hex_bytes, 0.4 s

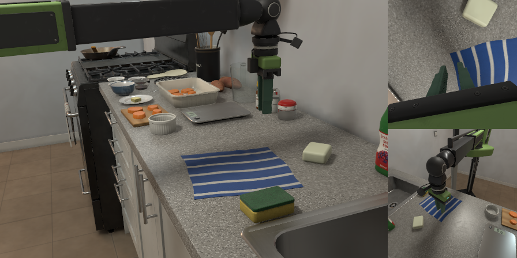R 178 314 1033, 0 100 0, 14 0 -99, 24. Camera 435, -2 33 94, 100 5 0

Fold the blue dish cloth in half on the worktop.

7FF801A00800800800C7E
